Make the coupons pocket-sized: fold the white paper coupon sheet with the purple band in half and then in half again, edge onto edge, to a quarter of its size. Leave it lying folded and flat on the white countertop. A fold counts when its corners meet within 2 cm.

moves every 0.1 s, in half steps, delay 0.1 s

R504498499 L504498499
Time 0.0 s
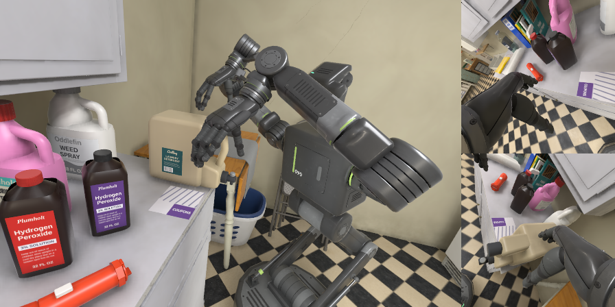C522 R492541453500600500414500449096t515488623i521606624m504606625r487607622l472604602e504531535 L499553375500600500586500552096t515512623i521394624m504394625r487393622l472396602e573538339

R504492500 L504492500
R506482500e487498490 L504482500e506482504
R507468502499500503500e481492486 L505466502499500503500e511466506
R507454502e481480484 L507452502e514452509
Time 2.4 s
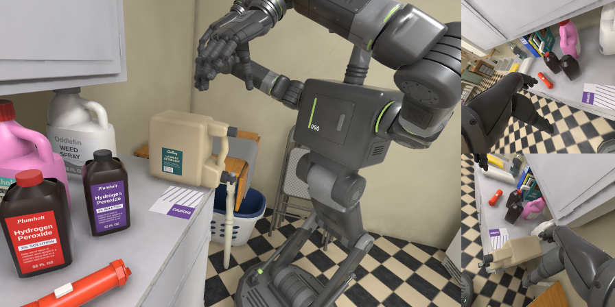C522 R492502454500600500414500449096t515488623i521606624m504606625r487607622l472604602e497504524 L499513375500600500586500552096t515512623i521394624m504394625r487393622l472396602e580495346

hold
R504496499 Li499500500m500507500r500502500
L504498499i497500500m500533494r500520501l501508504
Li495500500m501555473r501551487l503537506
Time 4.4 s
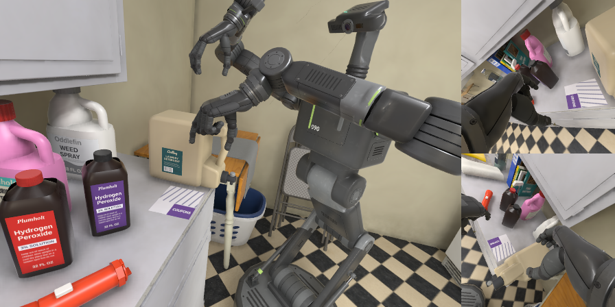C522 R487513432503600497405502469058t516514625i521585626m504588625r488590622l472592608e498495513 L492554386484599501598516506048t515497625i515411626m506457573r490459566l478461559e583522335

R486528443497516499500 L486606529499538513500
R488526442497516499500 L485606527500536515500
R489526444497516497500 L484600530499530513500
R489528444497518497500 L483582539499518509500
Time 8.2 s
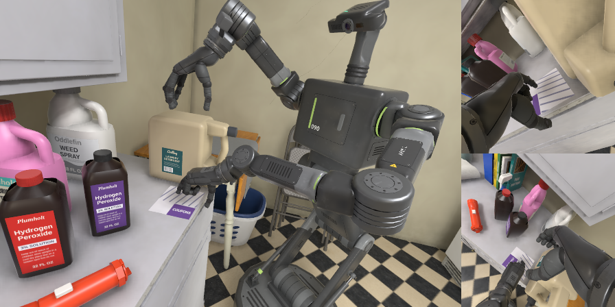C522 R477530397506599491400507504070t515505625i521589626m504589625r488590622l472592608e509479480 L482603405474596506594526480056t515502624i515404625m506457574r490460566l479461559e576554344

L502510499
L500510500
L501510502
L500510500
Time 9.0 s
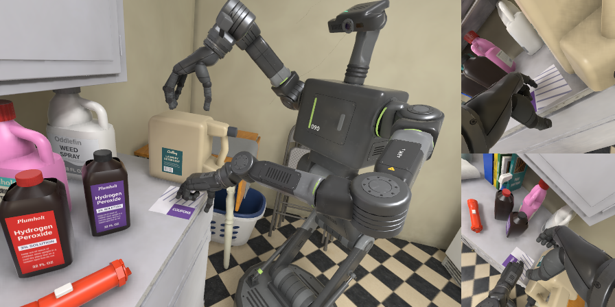C522 R477530397506599491400507504070t515505625i521589626m504589625r488590622l472592608e509479480 L482608405474596506594526480056t515502624i515404625m506457574r490460566l479461559e576557345

L500510500
L501510502
L502510499
L503498501
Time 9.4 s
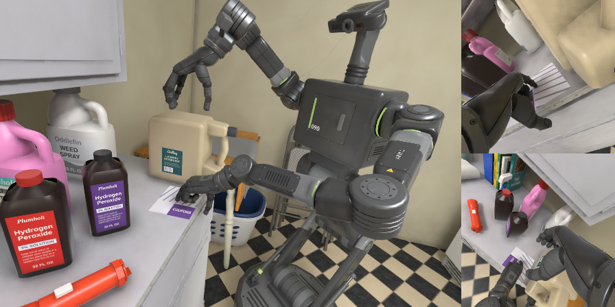C522 R477530397506599491400507504070t515505625i521589626m504589625r488590622l472592608e509479480 L482610405474596506594527479057t515502624i515403625m506457574r490460566l479461559e576558346

hold
Li500502500
hold
Li500502500
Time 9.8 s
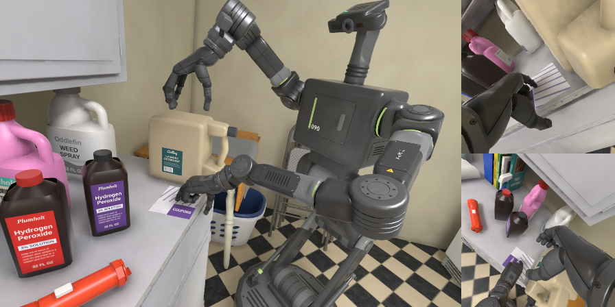C522 R477530397506599491400507504070t515505625i521589626m504589625r488590622l472592608e509479480 L482610405474596506594526480056t515502624i515404625m506457574r490460566l479461559e576558346

hold
Li500502501
L500500500499500498500
L497502499
L503508492502500510500
L515514488506500526500t500498500
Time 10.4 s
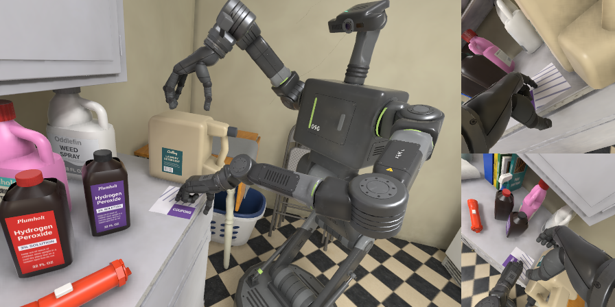C522 R477530397506599491400507504070t515505625i521589626m504589625r488590622l472592608e509479480 L481610405472596506594528479056t515502624i515404626m506457574r490460566l479461559e577559345

L517514493508502531500t500496500i500502500e578614508
L515512490507502529500t500493501i500506501m500500498r500500498l500499498e594652542
L511510485506500526500t500493501i500507501m500500497r500500497l500500497e594654570
L512514476505498528500m500500497r500500497e591632582
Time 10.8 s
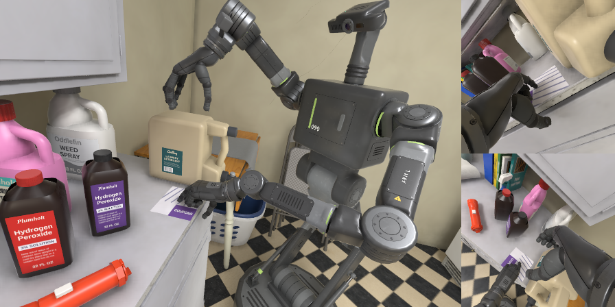C522 R477530397506599491400507504070t515505625i521589626m504589625r488590622l472592608e509479480 L483612403455588511586547480048t515495625i515407626m506456572r490459564l479461558e593583351

L512516476506496532500t500497500m500500497r500500497l500500498e585604580
L514518475507496538500i500503500m500500497r500500497l501499498e576576567
L513516478507498540500t500499500i500504500m500500497r500499498e564554552
L515516483508498542500t500498500i500504500m500500497r500499498l500499498
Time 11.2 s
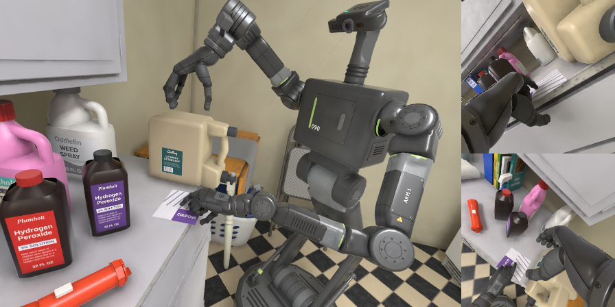C522 R477530397506599491400507504070t515505625i521589626m504589625r488590622l472592608e509479480 L484614399435575515573566484045t516492625i515409626m506456568r490459561l479460555e607599364

L516516487508498542500i500505500
L520512492507498534500
L522504496504500520500t500500499i500501499m500500508r500501507l501501506
L522498496t499498499i500503499m500500508r500501507
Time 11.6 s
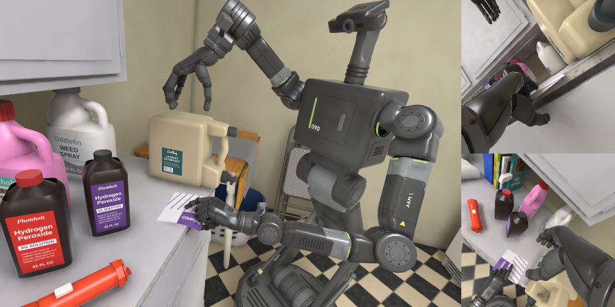C522 R477530397506599491400507504070t515505625i521589626m504589625r488590622l472592608e509479480 L487615397420558517557581488042t516491625i515411626m506457568r490459561l479460555e614603368

L520494496i500504500
L521492494t500496500i500506500l500500501
L522492496i500506500
L518492497t500496500i500505500
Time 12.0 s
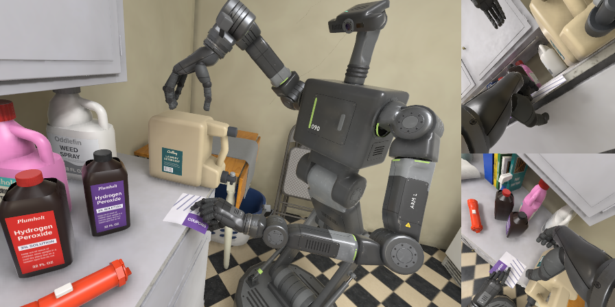C522 R477530397506599491400507504070t515505625i521589626m504589625r488590622l472592608e509479480 L491614396420558517556582487036t515487624i515417625m506456574r490460566l479461560e618603367

Lt500497500i500506500
L503492501t500497500
L497492503t500497500i500505500
L496492501t500497500i500505500
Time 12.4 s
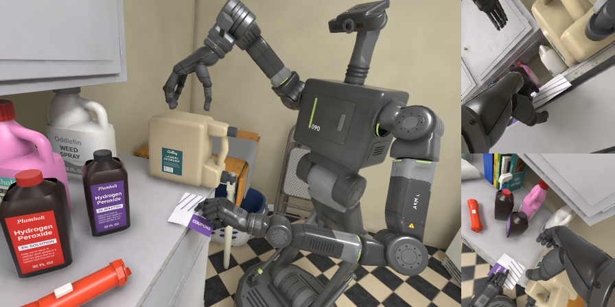C522 R477530397506599491400507504070t515505625i521589626m504589625r488590622l472592608e509479480 L492613396420558517556582487030t515484624i515422625m506456574r490460566l479461560e619603367

L496492501t500496500i500505500
L496492501i500505500
L497492503t500496500i500505500
L497492503t500492500i500505500
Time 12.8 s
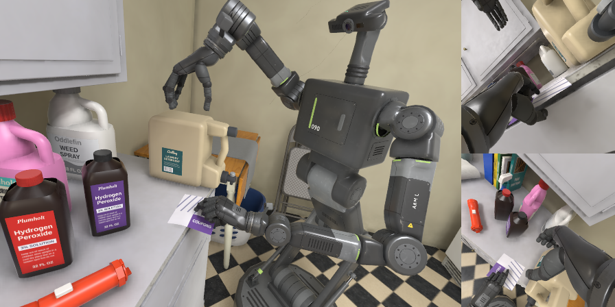C522 R477530397506599491400507504070t515505625i521589626m504589625r488590622l472592608e509479480 L491612396420558517556582487023t515480624i515427625m506456574r490460566l479461560e618603367

L499492503t500496500i500505500
L498492501t500496500i500505500
L499492503t500497500i500505500
L497492503t500495500i500505500
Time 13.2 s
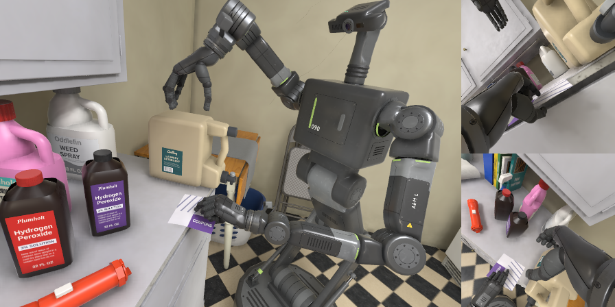C522 R477530397506599491400507504070t515505625i521589626m504589625r488590622l472592608e509479480 L490611396420558517556582487015t515474624i515432626m506456574r490460566l479461560e618603367

L497492503i500505500
L498492501t500496500i500506500
L503490501t500496500i501506500
L504488500t500496500i501506500
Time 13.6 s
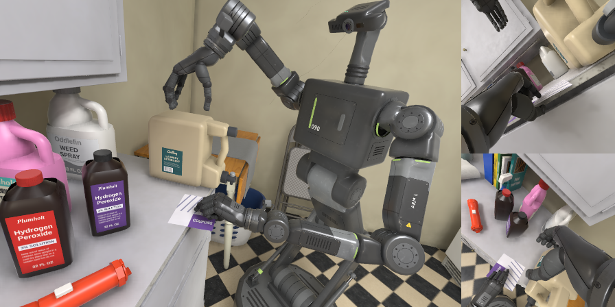C522 R477530397506599491400507504070t515505625i521589626m504589625r488590622l472592608e509479480 L490610396420558517556582487006t515469624i515438626m506456574r490460566l479461560e617603366

L506488500t500496500i501506500
L506490500t500496500i501506500
L504492500t500496500i501506500
Lt500496500i501506499
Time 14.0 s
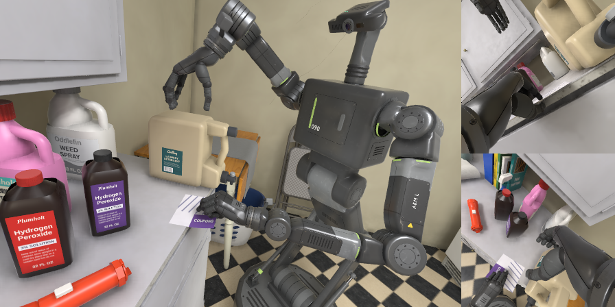C522 R477530397506599491400507504070t515505625i521589626m504589625r488590622l472592608e509479480 L490608396420558517556582487000t515464624i517445626m506456574r490460566l479461560e618602366

L501494502t499496500i500507498
L501494502t499496500i500506498
Lt500495500
Lt500493500
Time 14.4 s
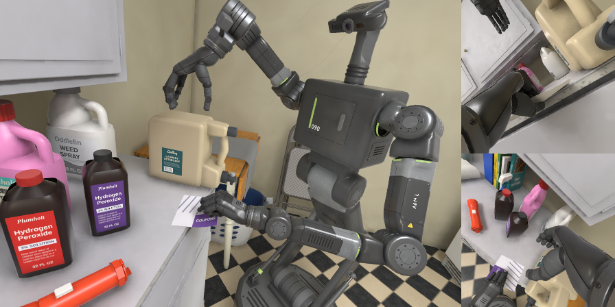C522 R477530397506599491400507504070t515505625i521589626m504589625r488590622l472592608e509479480 L490608396420558517556582487000t515462625i517449626m506456574r490460566l479461560e618602366

Lt500492499
Lt501494498i501504499
Lt501491496i501509497m500500497r500500497l500500498
hold
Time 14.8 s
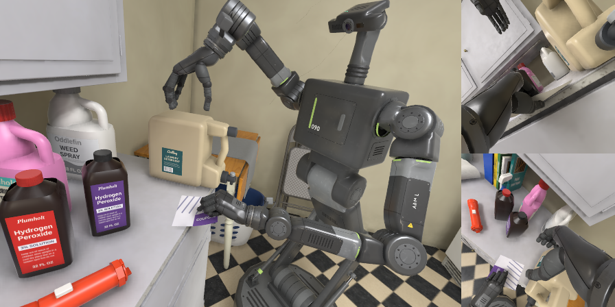C522 R477530397506599491400507504070t515505625i521589626m504589625r488590622l472592608e509479480 L490608396420558517556582487000t515461625i516448626m506456574r490460566l479461559e618602366

Lt501490497m500500497r500500497l501500497
Li501507498m500500497r500500497
Lm500500497r500500497l501500498
Lm500500497l500500498
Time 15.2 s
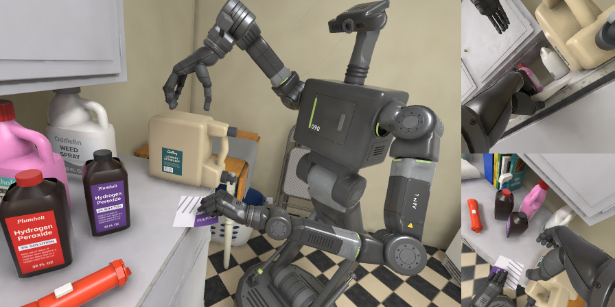C522 R477530397506599491400507504070t515505625i521589626m504589625r488590622l472592608e509479480 L490608396420558517556582487000t515462626i517449626m506456569r490460562l479461556e618602366

Lm500500497r500499498l500499498
hold
Ll500499499
Lr499499499
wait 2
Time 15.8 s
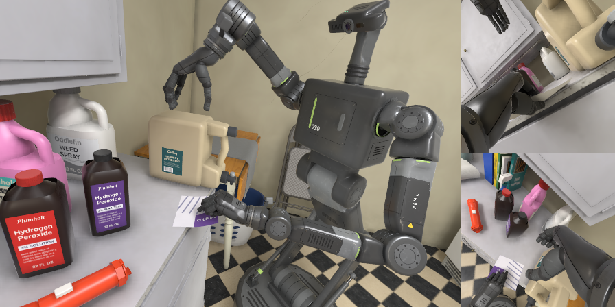C522 R477530397506599491400507504070t515505625i521589626m504589625r488590622l472592608e509479480 L490608396420558517556582487000t515461625i517448626m506456566r490459559l478459554e618602366

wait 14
L519484493505508490500
L536474482508518477500
L550472468512522470500
L554484462510520466500
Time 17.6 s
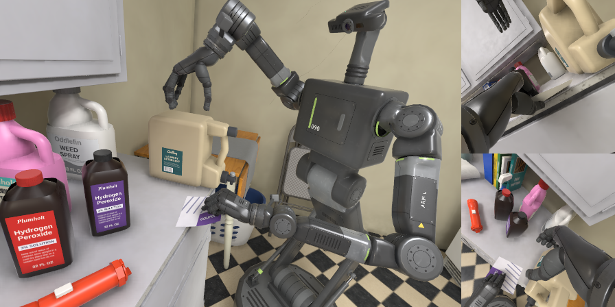C522 R477530397506599491400507504070t515505625i521589626m504589625r488590622l472592608e509479480 L496605393429565527564575485000t515461625i517448626m506456566r490459559l478459554e619593351

L551490454509518464500
L543494451507516463500
L528498446503510464500
L517502446498506468500
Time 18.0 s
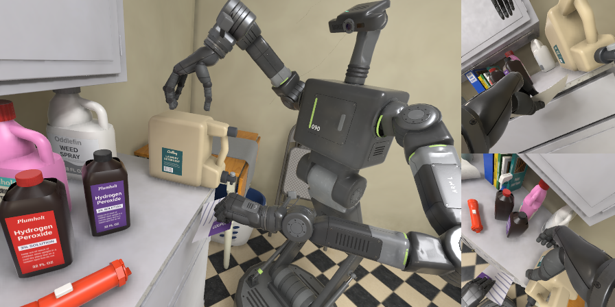C522 R477530397506599491400507504070t515505625i521589626m504589625r488590622l472592608e509479480 L505604384449578536579559482000t515461625i517448626m506456566r490459559l478459554e617567330

L505502448495504472500
L493502449495502476500
L483502453495502481500
L477502458495502487500
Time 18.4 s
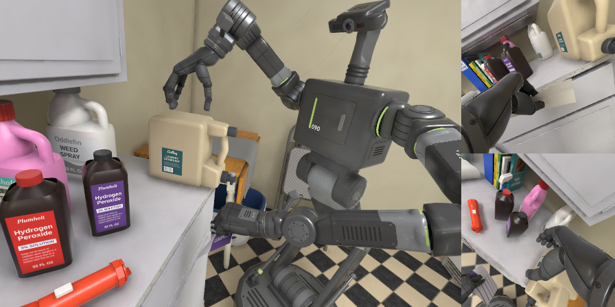C522 R478530397506599491400507504070t515505625i521589626m504589625r488590622l472592608e509479480 L504606374463586535586546479000t514461625i517448626m506456566r490459559l478459554e606540324

L477502468494502491500
L485502484
hold
hold
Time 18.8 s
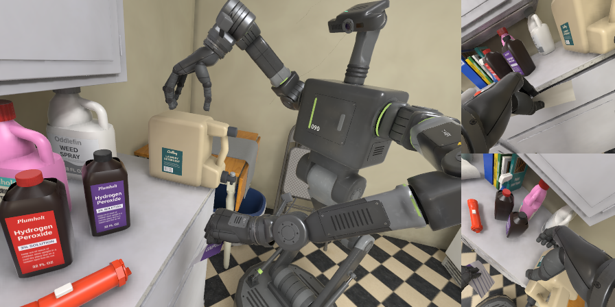C522 R477530397506599491400507504070t515505625i521589626m504589625r488590622l472592608e509479480 L501606369467588533588542477000t514461625i517448626m506456566r490459559l478459554e598530326

hold
hold
hold
hold
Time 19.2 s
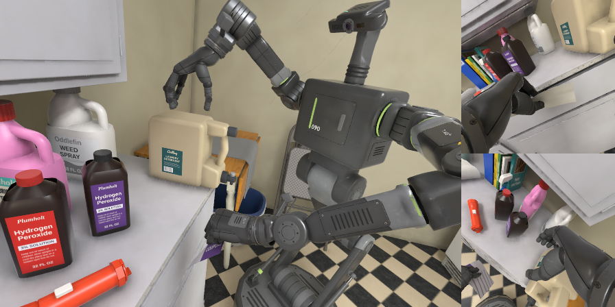C522 R477530397506599491400507504070t515505625i521589626m504589625r488590622l472592608e509479480 L501606369467588533588542477000t514461625i517448626m506456566r490459559l478459554e598530326

hold
hold
hold
hold
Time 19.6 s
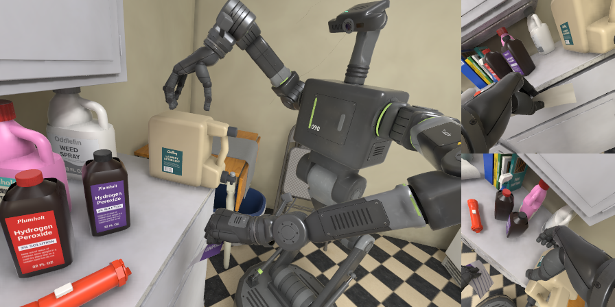C522 R477530397506599491400507504070t515505625i521589626m504589625r488590622l472592608e509479480 L501606369467588533588542477000t514461625i517448626m506456566r490459559l478459554e598530326

hold
hold
hold
hold
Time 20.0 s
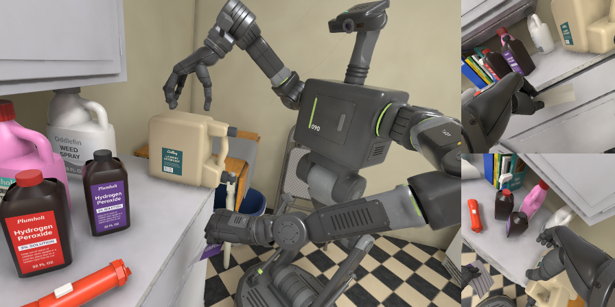C522 R477530397506599491400507504070t515505625i521589626m504589625r488590622l472592608e509479480 L501606369467588533588542477000t514461625i517448626m506456566r490459559l478459554e598530326

hold
hold
hold
hold
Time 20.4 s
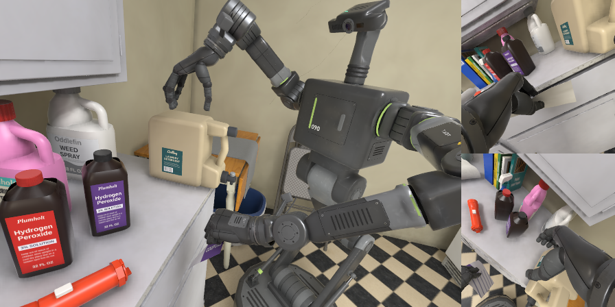C522 R477530397506599491400507504070t515505625i521589626m504589625r488590622l472592608e509479480 L501606369467588533588542477000t514461625i517448626m506456566r490459559l478459554e598530326

hold
hold
hold
hold
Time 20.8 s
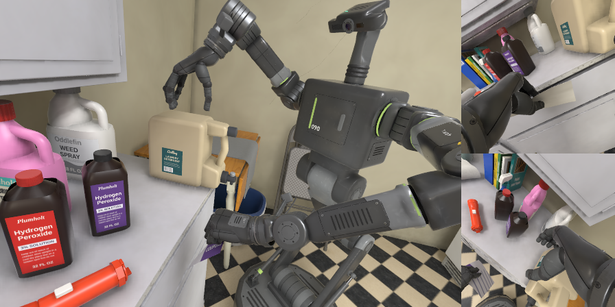C522 R477530397506599491400507504070t515505625i521589626m504589625r488590622l472592608e509479480 L501606369467588533588542477000t514461625i517448626m506456566r490459559l478459554e598530326

hold
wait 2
L493498505498494494500
L486500508496486489500
L483502511494484485500
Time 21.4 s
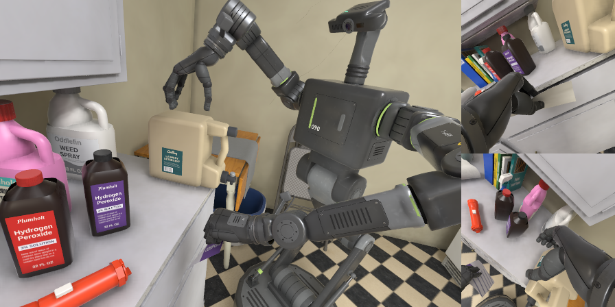C522 R477530397506599491400507504070t515505625i521589626m504589625r488590622l472592608e509479480 L500607369468590531590539480000t514461625i517448626m506456566r490459559l478459554e599533326

R501504502 L482504509495484487500
R495530498500506500500 L468496511496490495500
R488560492500510500500 L454490514500494506500
R482580488500512500500 L442482516504498520500
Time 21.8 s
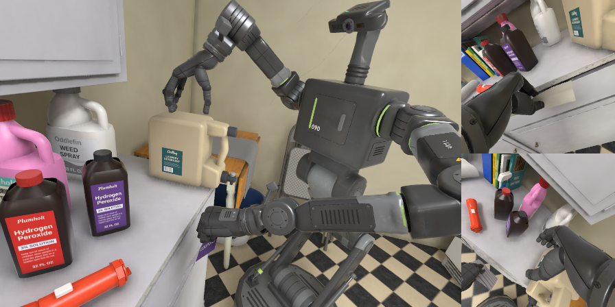C522 R477536396506599491400507507070t515505625i521589626m504589625r488590622l472592608e508481478 L494606371470592527593534486000t514461625i517448626m506456566r490459559l478459554e597541327

R480584487500514500500 L438480518506500532500
R481582486500514500500 L439484515509500539500
R486582486498514501500e479552468 L442492516510500541500
R491592488498512501500 L448502514510500541500
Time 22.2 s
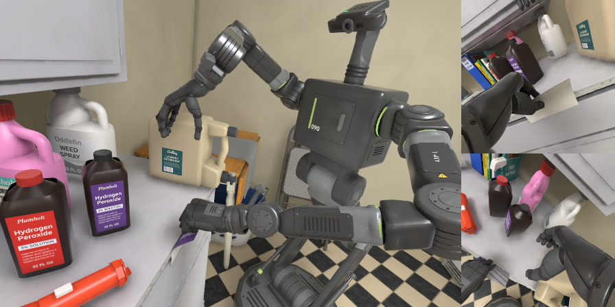C522 R472553393505599491402507516070t515505625i521589626m504589625r488590622l472592608e504490472 L481604374450581532582556489000t514461625i517448626m506456566r490459559l478459554e595556332

R497602488500512500500e477568470 L450504515508500542500
R498608490500510500500e479574469 L449508514507500540500
R500608489500510500500 L450508515508500536500
R504606494 L456506513505502528500
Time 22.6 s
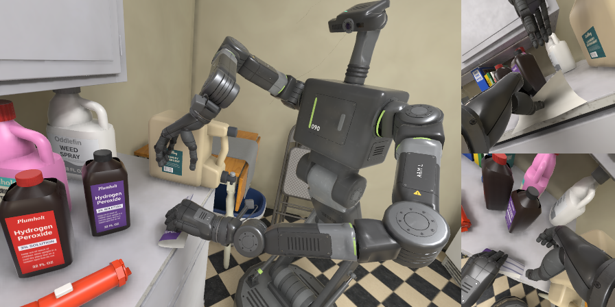C522 R472574390505599490403507523070t515505625i521589626m504589625r488590622l472592608e500503466 L470604377431563536565575492000t514461625i517449626m506456566r490459559l478459554e590569341

R509598496e486572482 L467504513502502521500
R509564501e487556494 L481502507
R505526502 L493502505500500504500
L501500502
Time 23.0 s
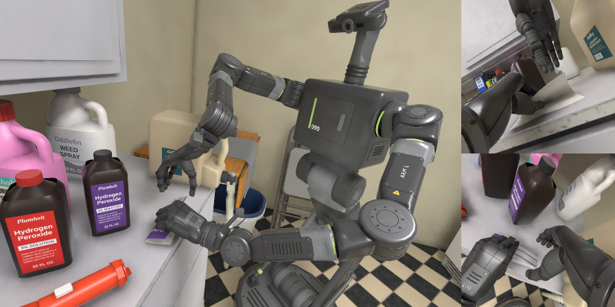C522 R473588390505599490403507524070t515505625i521589626m504589625r488590622l472592608e498513464 L465605378426556537558581492000t514460625i517448626m506456566r490459559l478459554e585571346

hold
hold
hold
hold
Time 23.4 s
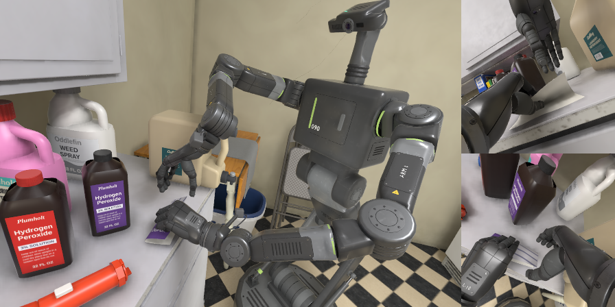C522 R473588390505599490403507524070t515505625i521589626m504589625r488590622l472592608e498513464 L465605378426556537557581492000t514460625i516448626m506456566r490459559l478459554e585572347

hold
R501498502
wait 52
L501498504490500502500
L501498504479500506500
L500498504471500507500
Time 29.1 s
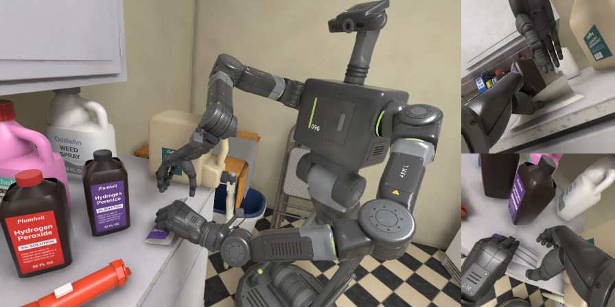C522 R473588390505599490403507524070t515505625i521589626m504589625r488590622l472592608e498513464 L465605378425557535557582489000t514460625i516448626m506456566r490459559l478459554e586572346

L500498504471498507500
L501498502481498505500
hold
L501498502
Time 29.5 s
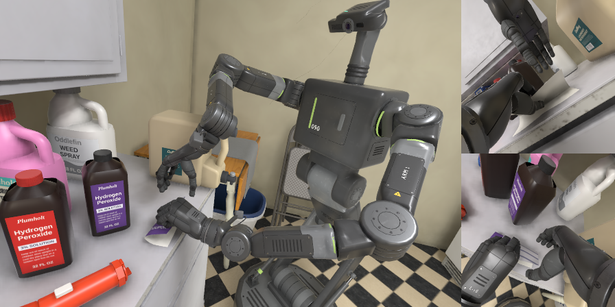C522 R473588390505599490403507524070t515505625i521589626m504589625r488590622l472592608e498513464 L465605379423558525553581476000t514460625i516448626m506456566r490459559l478459554e587573346

L501498502
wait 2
R509516501500496500500
R521544498500490500500
R525560499500490500500
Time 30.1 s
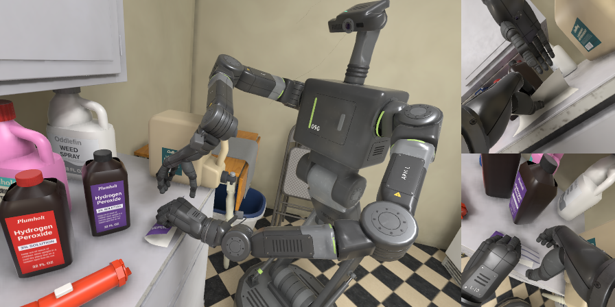C522 R474591389505599491403507522070t515505625i521589626m504589625r488590622l472592608e498515463 L465605378423558525553581476000t514460625i516448626m506456566r490459559l478459554e586573347

R523558497
R513546499
R507540502e498538494
R501534502e496538501
